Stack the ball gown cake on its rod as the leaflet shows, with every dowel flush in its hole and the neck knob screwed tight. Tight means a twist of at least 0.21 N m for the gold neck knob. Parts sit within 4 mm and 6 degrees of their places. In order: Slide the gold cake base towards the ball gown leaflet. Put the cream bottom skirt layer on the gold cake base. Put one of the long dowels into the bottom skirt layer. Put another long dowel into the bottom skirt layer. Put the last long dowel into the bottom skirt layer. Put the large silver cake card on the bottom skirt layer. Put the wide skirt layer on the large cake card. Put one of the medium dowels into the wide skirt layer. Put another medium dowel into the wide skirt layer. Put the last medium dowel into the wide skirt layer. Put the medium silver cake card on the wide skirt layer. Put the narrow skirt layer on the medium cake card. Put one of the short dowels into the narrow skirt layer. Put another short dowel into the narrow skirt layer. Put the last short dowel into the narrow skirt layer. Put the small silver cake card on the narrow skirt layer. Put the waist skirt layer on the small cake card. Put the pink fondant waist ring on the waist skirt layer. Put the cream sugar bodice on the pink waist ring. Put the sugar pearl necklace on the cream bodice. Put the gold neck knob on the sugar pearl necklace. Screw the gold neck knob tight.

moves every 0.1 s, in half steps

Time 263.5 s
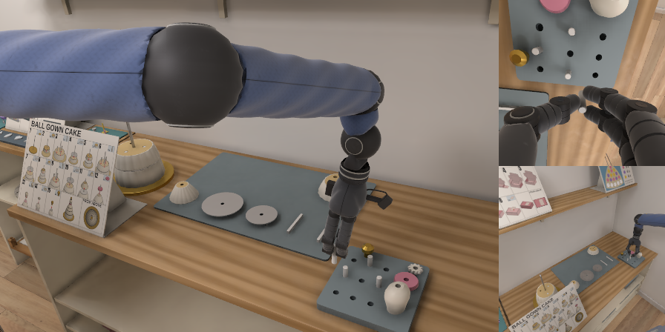C529 R535666446483599501454493411003t500487676i515510677m485514678e476538375

R432484588501468501500e512490550
R432482588501468501500t500501500i500501501
R432484588501470501500t500501500i500501500m500498499
R434484589501470501500
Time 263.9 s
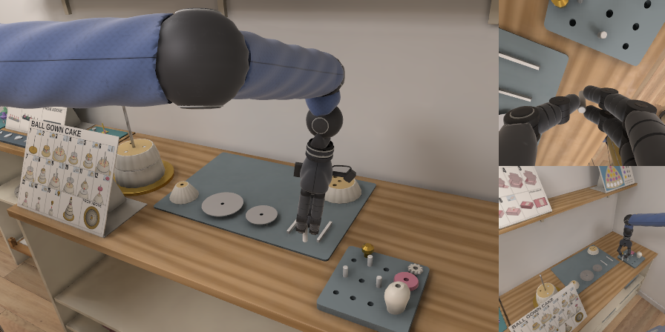C529 R519663467483599497479493402004t500486677i515511678m485514678e479536384

R434486589500472500500
R432488588500472500500
R431486589500472500500e510492574
R432486588500472500500e507490579
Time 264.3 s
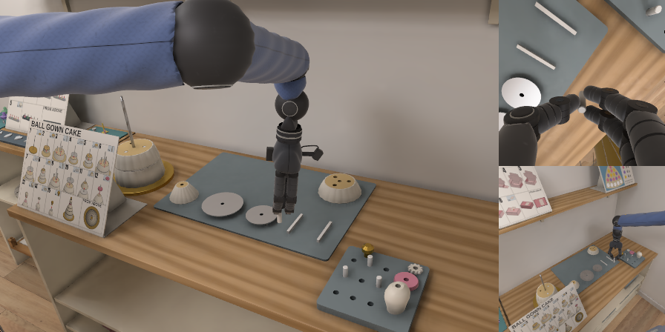C529 R507661484485599494498493400004t500486677i515511678m485514678e481534397

R432486588501474501500e507494576
R431488587500474503500i500501500e507500579
R432486585500472500500e503494583
R431486587500472500500e498480593
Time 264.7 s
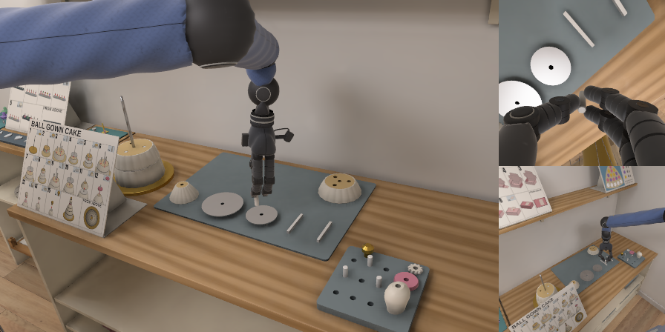C529 R491659505486599490521493402004t500486677i515512678m485514678e482532414

R431488587501474501500e496470596
R431488587500474500500
R429486588500474500500
R428490584500474500500
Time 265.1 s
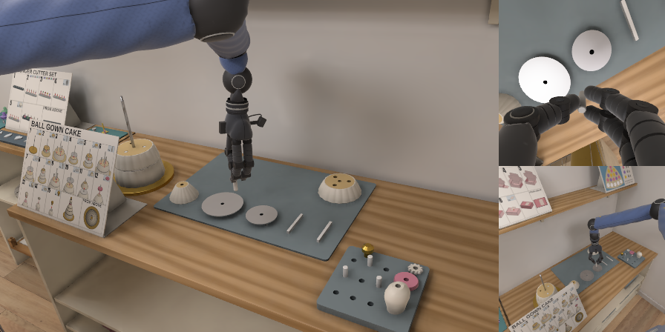C529 R476657524488598487539493408005t500486677i515512678m485514678e480527434

R431488584501474501500
R429488585501474501500e477492597
R429490585501474499500
R428488587501472499500
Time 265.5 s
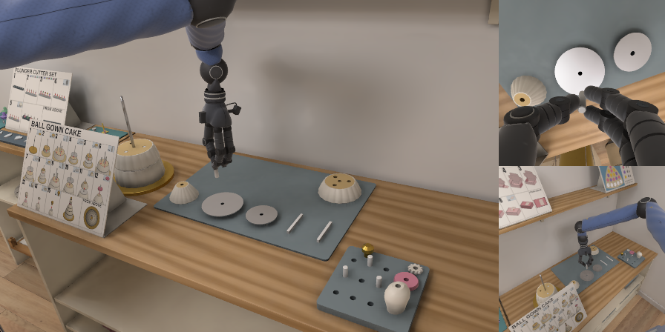C529 R462655543491599486557493418005t500486677i515512678m485514678e476525454

R427488585500472500500
R428490584500472500500
R427492582500472500500
R427492582501474499500e447478604
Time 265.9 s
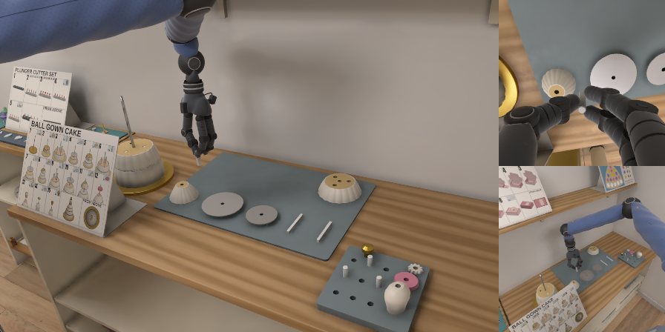C529 R448654559493598484571493430005t500486677i515512678m485514678e468525475

R425492581501472499500e439464607
R425488584503472500500e439478598
R422490581501472501500
R424492579500470500500
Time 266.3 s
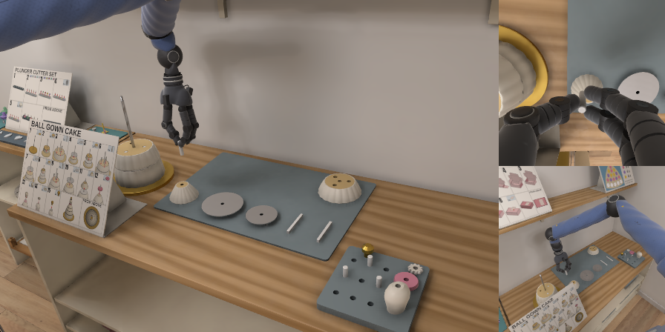C529 R431653579497598483586494449005t500486677i515512678m485514678e455519495

R421494577501470499500
R418492576501470499500
R417490572501468499500
R413490571501466499500
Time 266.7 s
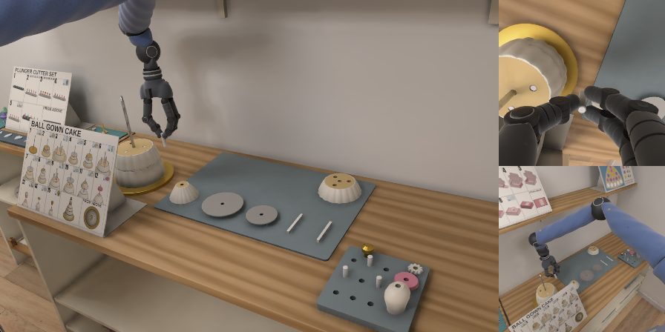C529 R416652593501599483594493467005t500486677i515512678m485514678e439518513

R410490565501466499500
R408488561500466500500
R403486552500470500500
R405488542501478499500
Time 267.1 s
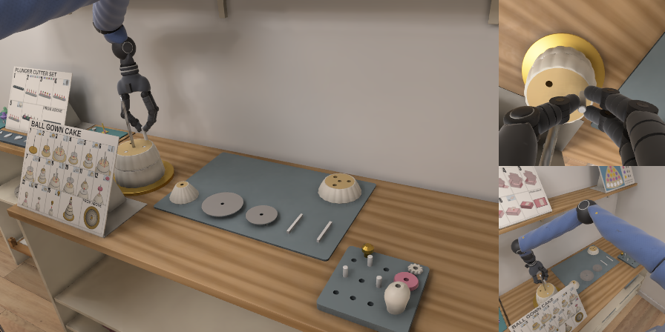C529 R397650606505598483599493491005t500486677i515512678m485514678e423517527

R420494524503488500500
R443500508
R470502498
hold
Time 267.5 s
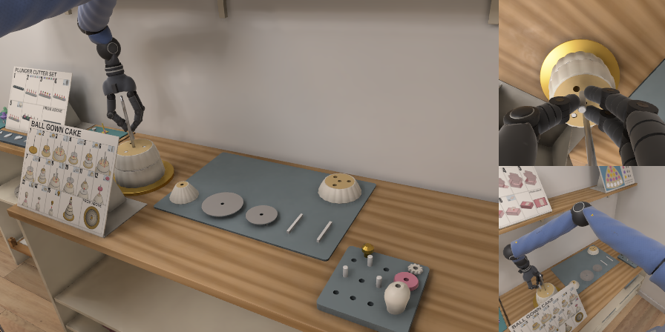C529 R384650610506599485600493497005t500486677i515512678m485514678e416517531

R497498500500500500500
R497498500
R496500499
R492504497504500504500
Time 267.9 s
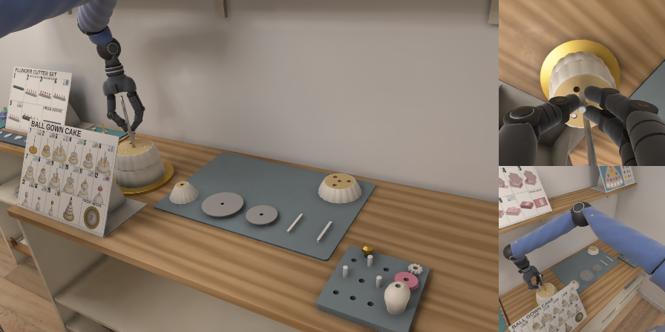C529 R384650610506599485600494497005t500486677i515512678m485514678e416517532

R489506497507500507500e521510488
R490506496508500506500e517504489
R490504498507500504500e516510490
R490502498504500504500e511514495
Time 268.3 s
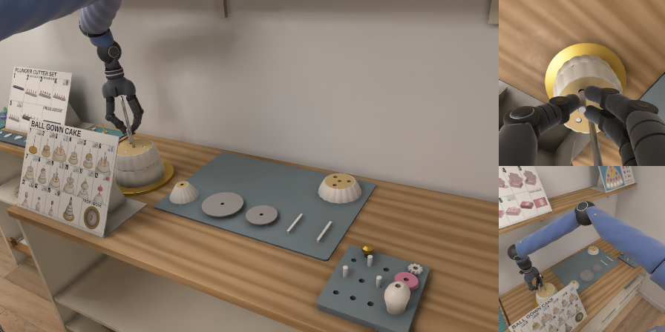C529 R382652609502599490600498497005t500486677i515512678m485514678e420518529

R494498500
hold
hold
hold
hold
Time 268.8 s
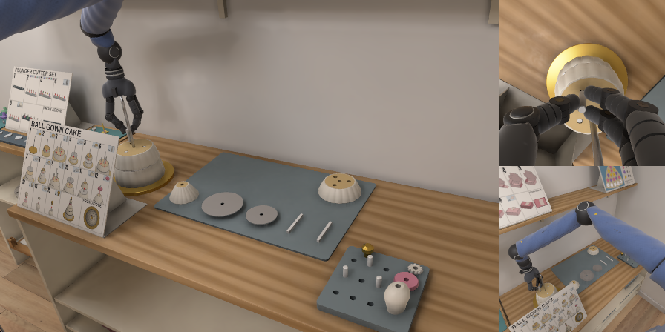C529 R382652610501600490600499496005t500486677i515512678m485514678e421518528

R499498499
R499498496
hold
hold
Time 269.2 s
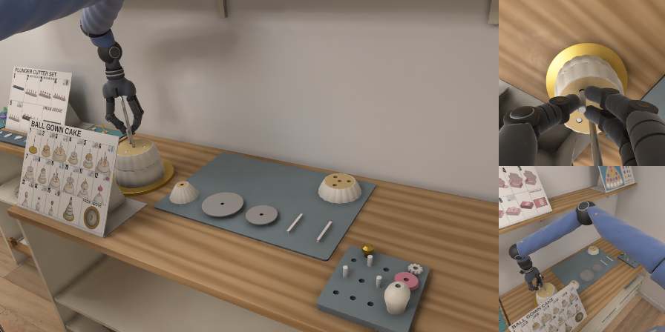C529 R382652609501600490600499496005t500486677i515512678m485514678e422518528

R497498500
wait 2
R496498501
hold
R497498500
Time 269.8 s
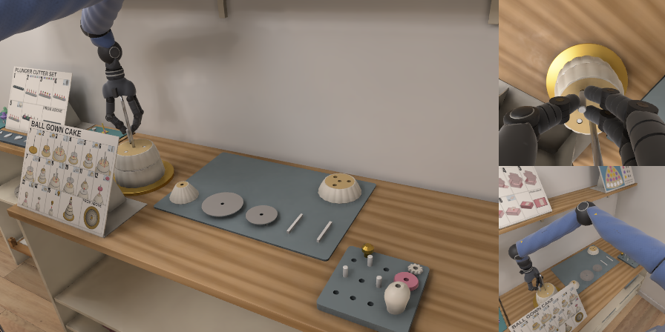C529 R382652610501600490600499496005t500486677i515512678m485514678e421518528

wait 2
R497498500
R497500500
R497502500
R499504499
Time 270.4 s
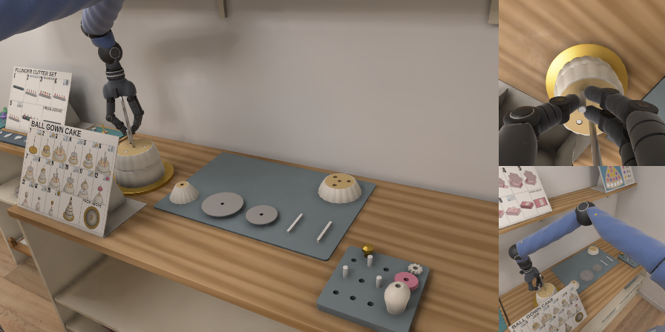C529 R382653610501600490600499496005t500486677i515512678m485514678e421519528

R499506499
R496508499
hold
R496500499
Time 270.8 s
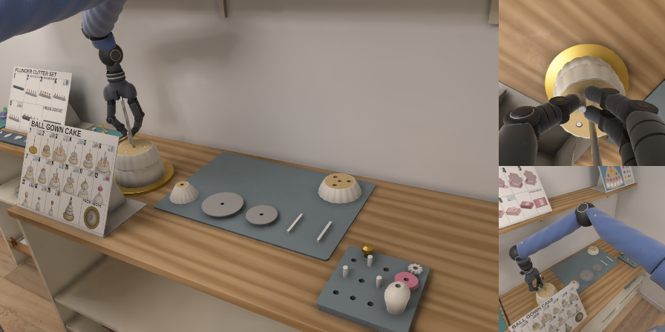C529 R382655610501600490600499496005t500486677i515512678m485514678e421520528

hold
hold
hold
R497510500
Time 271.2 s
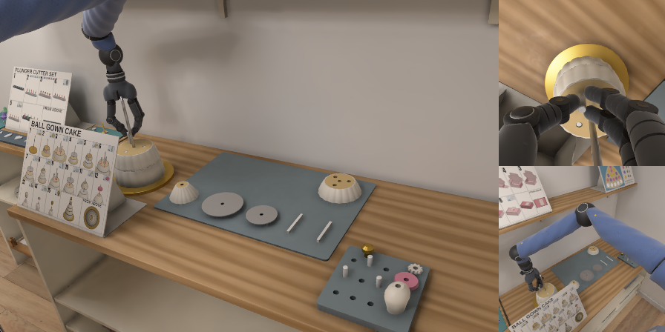C529 R382655610501600490600499496005t500486677i515512678m485514678e421520528

R499520499
R497522497
R496516499
hold
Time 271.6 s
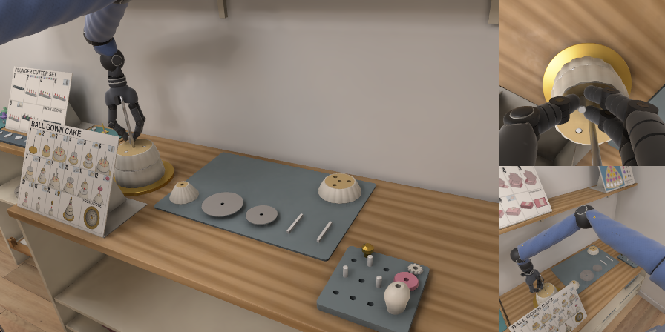C529 R382659610501599490600499496005t500486677i515512678m485514678e421523529

R497500500
hold
hold
Rt500501500m500499500
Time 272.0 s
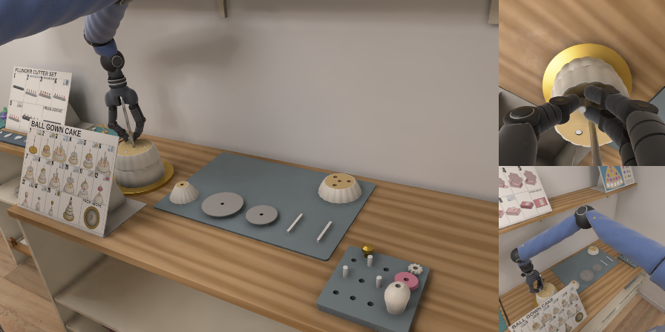C529 R382660610501600490600499496005t500486677i515512678m485514678e421523529

Rt500500501m500499500
Rt500498500i500502500m500502500
Rt500497500i500503500m500503500
Rt500496499i500505500m500504500
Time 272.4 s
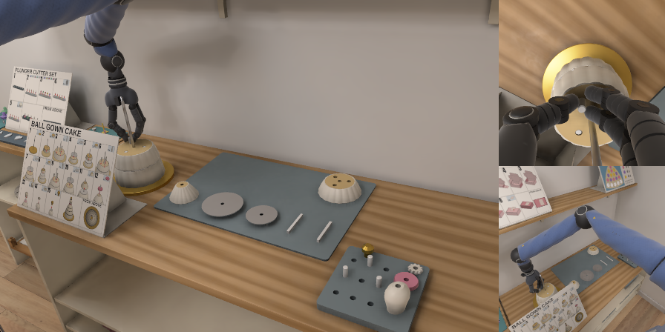C529 R382660610501600490600499496008t500484677i515514678m485515678e421523529

Rt500493499i500507500m500507499
Rm500505500
Rt500496500m500503500
Ri500502500
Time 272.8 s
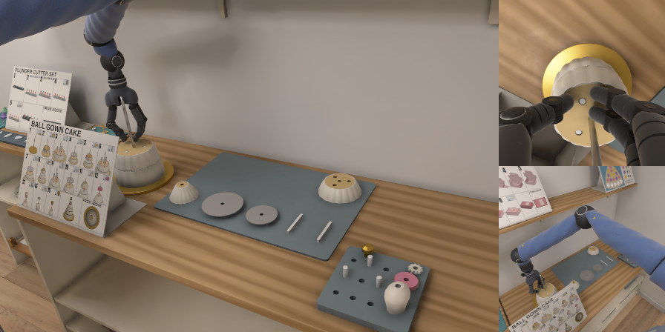C529 R382660610501600490600499496021t500477677i515521678m485521678e421523529

hold
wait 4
R496490499
R496478499
R499466499
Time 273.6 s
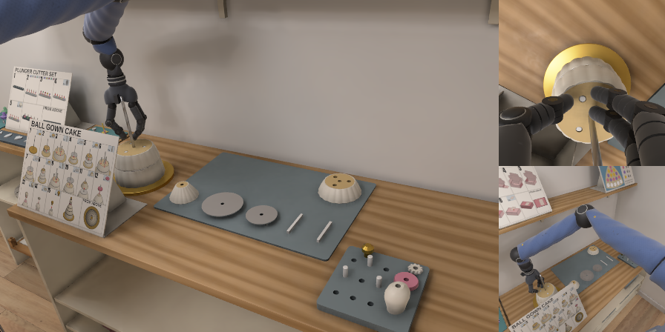C529 R382658610501600490600499496021t500477677i515521678m485521678e421522529

R499462499
R496468499
hold
R499494499
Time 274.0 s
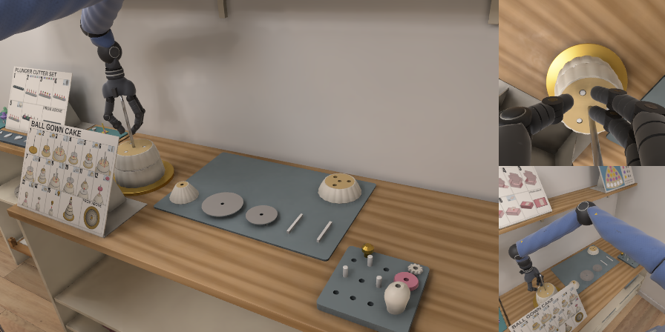C529 R382652610501600490600499496021t500477677i515521678m485521678e422518528

hold
hold
R510492499499502499500t500491500i500509501m500509500
R524486499499506499500t500483500i500517501m500517500
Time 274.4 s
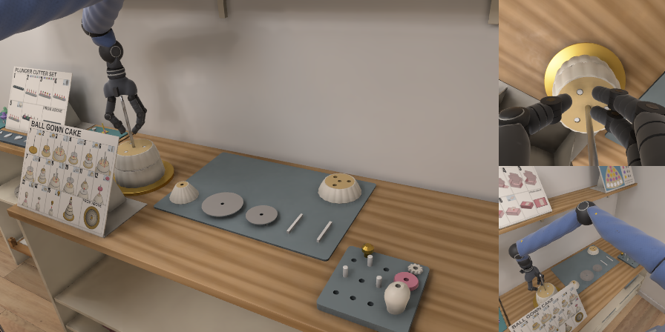C529 R384651609501599490600498495031t500472677i515526678m485526678e422518528

R534492498499518499500t500477500i500524500m500524500
R538506496497530500500t500475500i500526500m500526500
R540514492496536501500t500474500i500527500m500527500
R541512488496536501500t500474500i500527500m500527500
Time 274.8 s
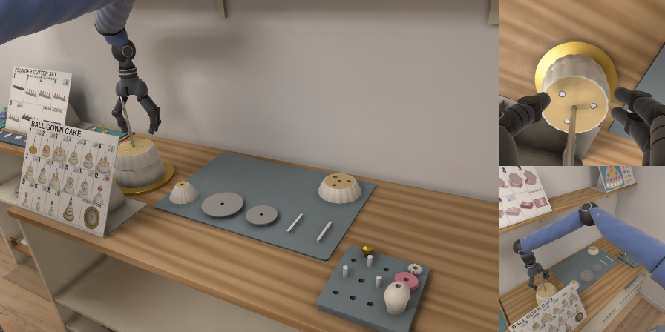C529 R393653608498599487596499473095t500440677i515558679m485558679e426521525

R539510479496536501500t500474499i500526499m500526499
R536508474497538500500t500483499m500517499
R534504469497538500500
R533504465496536501500
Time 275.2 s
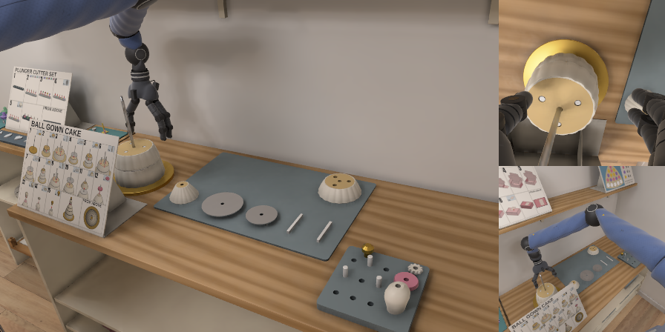C529 R402655603494599486585498448137t500420676i515579678m485579678e433525519

R533502462494536503500
R530502462496538504500
R529500458497538503500
R530500454497536503500
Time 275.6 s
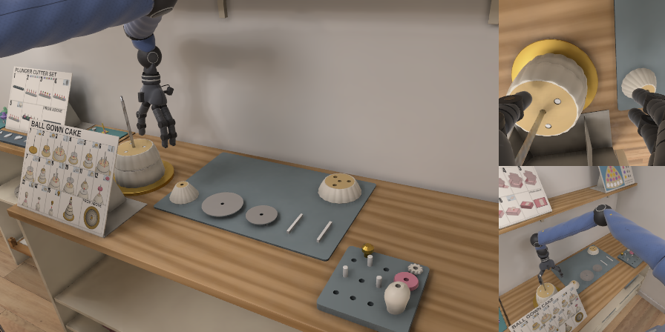C529 R409656594488598486567498426138t500419676i515579678m485579678e443529510

R529500452497536503500
R529500455496536504500e542502454
R529500455497538506500e535488455
R528500457499538504500
